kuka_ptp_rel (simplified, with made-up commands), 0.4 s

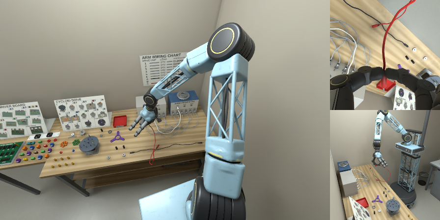R joints 32 46 48 118 -52 30 -66, 659 95 286, 11 16 -98, -43 90 10, 0, tips 0 -14 158, 30 126 155, 0 9 160, -30 126 156. Torso joints 721. Base. Camera 17 177 1075, 67 -22 -71, -31 -95 0

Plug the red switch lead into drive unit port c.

PTP_REL {A1 -3.88, A2 2.33, A3 -9.30, A4 -3.85, A5 0.15, A6 -5.36, A7 12.76}
